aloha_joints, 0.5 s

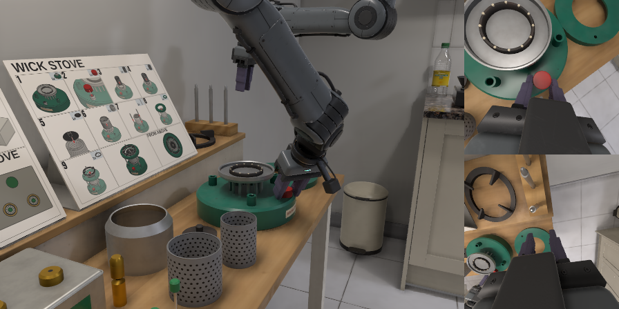R joints 2 -2 9 96 -2 -90 -10, 469 -291 259, 14 1 -99, 7 -100 0, 32. L joints 23 22 -124 80 36 -38 58, 182 28 70, 44 -36 -82, -63 -78 1, 35. Torso joints 745. Base. Camera -135 834 400, 48 -83 -27, -87 -50 0
[0.406, 0.387, -2.171, 1.396, 0.620, -0.669, 1.017, 0.38, 0.034, -0.028, 0.153, 1.669, -0.043, -1.564, -0.180, 0.34, 0.745, 0.000, 0.000, 0.000]

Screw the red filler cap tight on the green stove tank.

[0.476, 0.454, -2.160, 1.432, 0.442, -0.493, 0.880, 0.33, 0.034, -0.028, 0.152, 1.669, -0.043, -1.564, -0.179, 0.34, 0.746, 0.000, 0.000, 0.000]
